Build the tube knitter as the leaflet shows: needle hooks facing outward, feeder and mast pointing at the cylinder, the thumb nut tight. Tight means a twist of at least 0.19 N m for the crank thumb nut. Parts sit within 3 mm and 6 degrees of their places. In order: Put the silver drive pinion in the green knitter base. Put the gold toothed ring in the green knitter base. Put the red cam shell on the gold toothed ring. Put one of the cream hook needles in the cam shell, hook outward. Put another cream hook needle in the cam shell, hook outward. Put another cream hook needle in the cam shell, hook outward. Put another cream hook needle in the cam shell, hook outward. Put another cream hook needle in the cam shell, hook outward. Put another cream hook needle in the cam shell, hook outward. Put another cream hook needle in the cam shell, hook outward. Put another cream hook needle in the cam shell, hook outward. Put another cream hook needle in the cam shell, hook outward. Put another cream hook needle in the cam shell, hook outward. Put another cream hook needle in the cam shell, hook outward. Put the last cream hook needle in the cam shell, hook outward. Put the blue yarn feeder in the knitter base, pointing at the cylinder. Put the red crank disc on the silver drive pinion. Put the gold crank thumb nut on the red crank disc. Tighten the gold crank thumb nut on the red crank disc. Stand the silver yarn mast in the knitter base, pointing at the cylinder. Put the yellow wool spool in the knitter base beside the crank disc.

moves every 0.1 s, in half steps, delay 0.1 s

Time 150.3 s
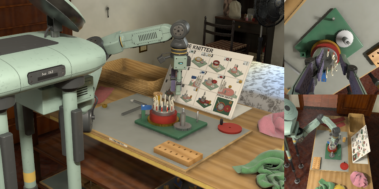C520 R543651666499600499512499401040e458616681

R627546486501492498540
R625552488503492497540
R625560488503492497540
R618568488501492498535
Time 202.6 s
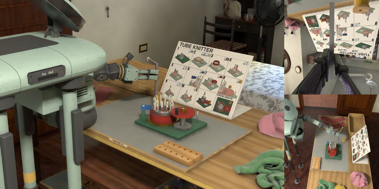C520 R516645700591518538461500592009e374652656

R517482481500528500500e511492512
R517508482500532500500e519592536
R515544482501538498500e533660541
R511550485501532498500
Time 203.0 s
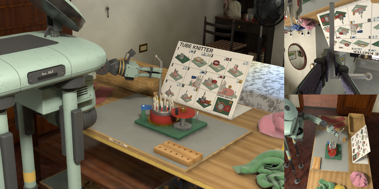C520 R520643696597518518482500598009e376650658

hold
R501504496
hold
hold
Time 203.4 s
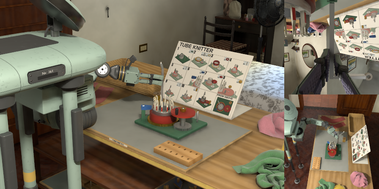C520 R521649694598517504496499600009e381668662

R499504502498500499500
R499508502
R499510502498500499500
R499508502
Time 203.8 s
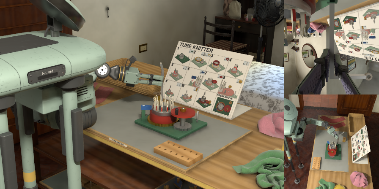C520 R521650694598517504496500600009e381669662

R500508500
R500508500
R500506500
hold
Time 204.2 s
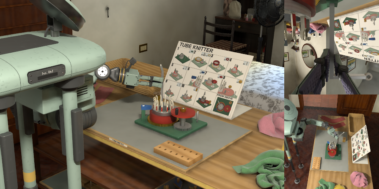C520 R521652694599517504496501600009e381670661

hold
R498502499
R498516499
R498530499
